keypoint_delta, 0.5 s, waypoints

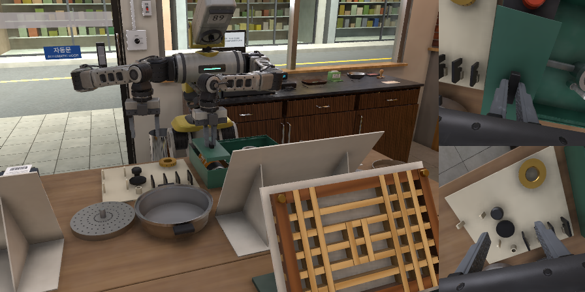R -260 406 1172, 0 100 0, 99 0 14, 70. L -36 441 1167, 0 100 -1, 95 0 31, 13. Base. Camera 564, 0 36 93, 100 1 0

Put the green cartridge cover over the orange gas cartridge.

R500500500 L501510500495500497505500500 B500500500
